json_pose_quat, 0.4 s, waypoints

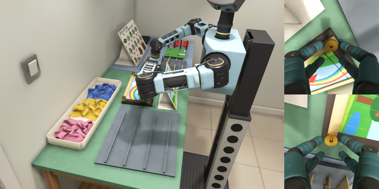R 419 -338 51, 3 -8 -100, 94 33 0, 31, tips 18 -23 131, 19 24 131, -19 23 131, -19 -23 131. L 397 -16 51, 8 -4 -100, 49 87 0, 31, tips 19 23 131, 19 -24 131, -19 -23 131, -19 23 131. Base. Camera 181 1044 798, 19 -81 -56, -97 -24 2
{"right": {"position": [0.419, -0.338, 0.051], "rotation": [0.033, 0.578, 0.815, -0.023], "gripper": 0.031, "thumb": [0.018, -0.023, 0.131], "index": [0.019, 0.024, 0.131], "middle": [-0.019, 0.023, 0.131], "ring": [-0.019, -0.023, 0.131]}, "left": {"position": [0.397, -0.016, 0.051], "rotation": [0.042, 0.253, 0.967, -0.010], "gripper": 0.031, "thumb": [0.019, 0.023, 0.131], "index": [0.019, -0.024, 0.131], "middle": [-0.019, -0.023, 0.131], "ring": [-0.019, 0.023, 0.131]}, "base": [0.000, 0.000, 0.000]}

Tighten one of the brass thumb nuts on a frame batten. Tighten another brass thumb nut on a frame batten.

{"right": {"position": [0.418, -0.339, 0.051], "gripper": 0.019, "thumb": [0.018, -0.017, 0.130], "index": [0.019, 0.017, 0.130], "middle": [-0.019, 0.016, 0.130], "ring": [-0.019, -0.016, 0.130]}, "left": {"position": [0.397, -0.017, 0.051], "gripper": 0.019, "thumb": [0.019, 0.017, 0.131], "index": [0.019, -0.017, 0.131], "middle": [-0.019, -0.017, 0.131], "ring": [-0.019, 0.017, 0.131]}}
